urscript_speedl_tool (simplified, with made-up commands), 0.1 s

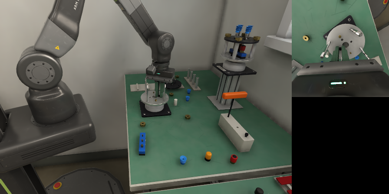R 57 367 646, 0 100 0, -93 0 37, 8. Base. Camera 1259, 0 51 86, 100 1 0

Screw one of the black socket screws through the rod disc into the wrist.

speedl(in_tool([0.004, 0.000, 0.001, -0.01, 0.01, 1.32]), a=5)
rq_move(203)
set_base([0.000, 0.000, 0.00])
